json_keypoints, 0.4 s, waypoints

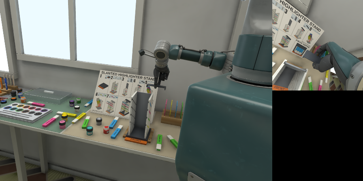R 546 -421 272, 1 5 -100, 45 -89 -4, 28, tips 15 23 124, 24 66 126, 6 66 125, -10 43 56, -22 41 51. Base. Camera 0 347 542, 63 -70 -32, -72 -69 8
{"arm": {"points": [543.9, -427.5, 391.5, 534.9, -399.7, 272.6, 556.4, -442.4, 270.7], "thumb": [15.0, 23.3, 124.1], "index": [23.6, 66.0, 126.0], "middle": [6.1, 66.4, 125.2], "ring": [-9.8, 43.4, 55.6], "little": [-21.9, 41.4, 50.6]}, "base": [0.0, 0.0, 0.000]}

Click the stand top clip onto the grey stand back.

{"arm": {"points": [563.7, -351.3, 393.7, 556.6, -336.4, 273.7, 572.7, -365.1, 273.7], "thumb": [16.3, 32.5, 122.1], "index": [22.9, 61.0, 124.6], "middle": [5.7, 61.8, 123.6], "ring": [-9.9, 43.6, 55.5], "little": [-21.5, 41.4, 50.6]}}
